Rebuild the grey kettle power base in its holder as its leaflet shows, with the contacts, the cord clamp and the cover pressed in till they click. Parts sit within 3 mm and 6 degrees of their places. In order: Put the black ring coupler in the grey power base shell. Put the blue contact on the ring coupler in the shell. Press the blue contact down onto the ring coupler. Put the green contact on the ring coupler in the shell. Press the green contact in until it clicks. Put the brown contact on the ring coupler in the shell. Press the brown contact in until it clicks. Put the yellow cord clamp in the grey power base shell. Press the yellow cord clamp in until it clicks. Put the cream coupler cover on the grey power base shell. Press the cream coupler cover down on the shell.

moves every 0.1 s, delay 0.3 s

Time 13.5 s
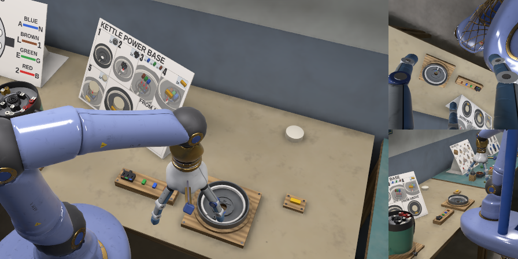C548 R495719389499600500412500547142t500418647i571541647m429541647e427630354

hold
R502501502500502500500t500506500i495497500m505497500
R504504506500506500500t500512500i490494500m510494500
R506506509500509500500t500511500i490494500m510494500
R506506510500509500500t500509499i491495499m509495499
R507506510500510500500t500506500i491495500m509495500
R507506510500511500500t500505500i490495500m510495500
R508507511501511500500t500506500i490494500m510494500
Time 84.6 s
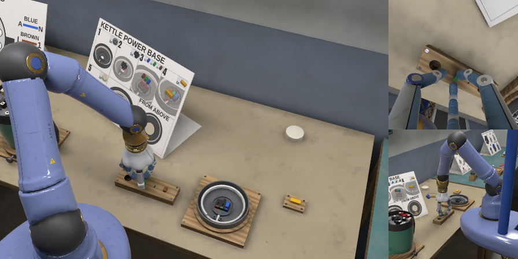C548 R462774445501600500592499462026t500477647i515509646m481511647e414648423

hold
Ri502501500m498501500
hold
hold
Ri502501500
hold
Ri502501500
Ri502501500m499500499
Ri502501500
Ri502502500m500500499
hold
Ri501501500
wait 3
R500501500
R500502500
R500503500
hold
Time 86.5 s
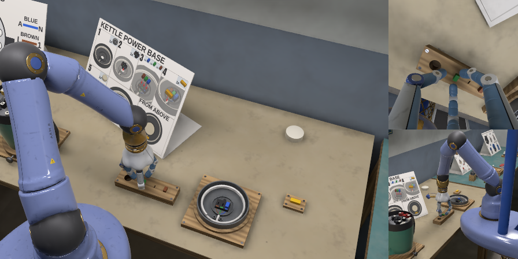C548 R462774445501600500592499462030t500477647i519512647m480512646e415649423

R501501500
R500501500
hold
R500500500
hold
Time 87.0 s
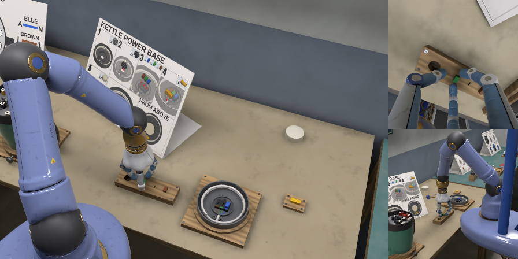C548 R462775445501600500592499462030t500477647i519512647m480512646e415649424

hold
Ri498499501m502499501
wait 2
Ri498499500m502499500
Ri499498500m502499500
Ri499498500m502499500
Ri499498500m502499500
Ri499498500m502498500
Ri498499500m503498499
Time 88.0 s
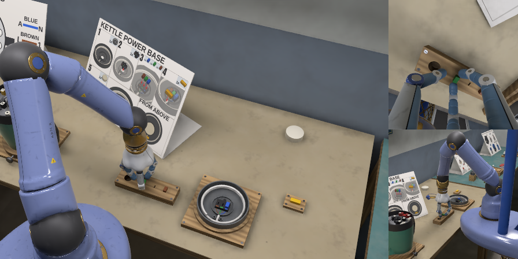C548 R462775445501600500592499462026t500477647i517510647m483510647e415649424

Ri497499500
Ri497500500m503498499
Ri496500499m503498499
Ri495500498
Rm504499499
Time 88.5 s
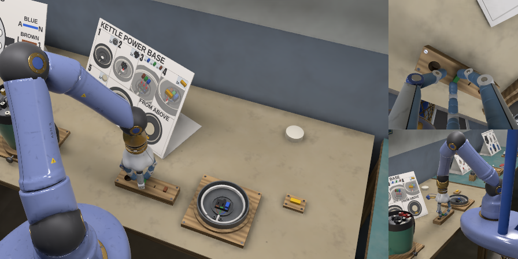C548 R462775445501600500592499462023t500477647i515508647m485508647e415649424

R500499500
Ri495500498m505500498
R500498500
R500498500
R500498499
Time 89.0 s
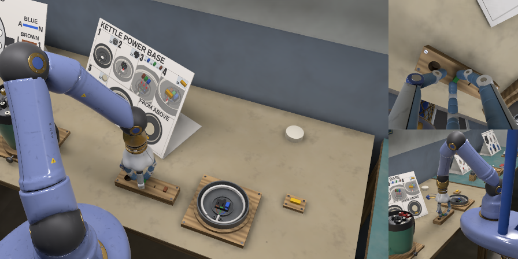C548 R462775445501600500592499462022t500477647i514508647m485508647e415649424

R500498499
R500498500
R500498500
hold
hold
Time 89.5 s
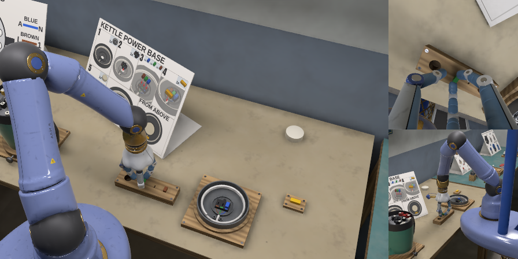C548 R462774445501600500592499462021t500477647i514508647m485508647e415648423

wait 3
R500498501
R500497501
R500497500
R500497499
hold
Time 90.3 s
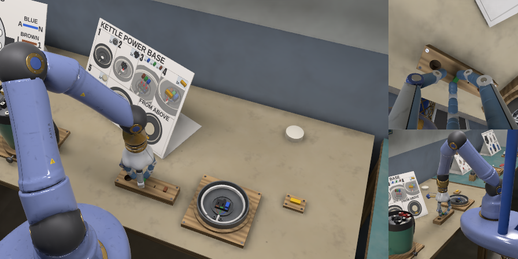C548 R462773446501600500592499462021t500477647i514508647m485508647e414648422

R500499500
hold
hold
R501492500
R501485500
R501483499
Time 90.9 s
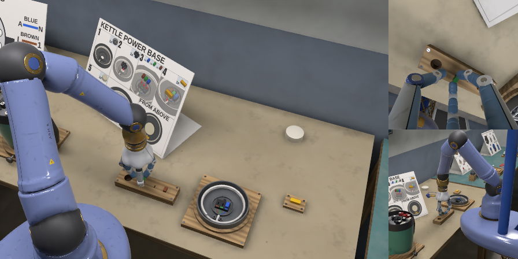C548 R462772445501600500592499462021t500477647i514508647m485508647e414647422

R503483499
R509486497e500496493
R515489495e504498498
R519494493e509500502
R521498492
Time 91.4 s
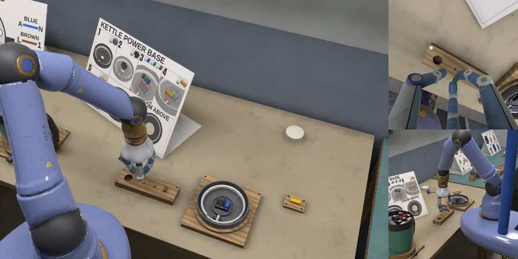C548 R463764445501600500592499462021t500477647i514508647m485508647e413644416

R524500492
R525500492
R526499491
R528499490
R529499490
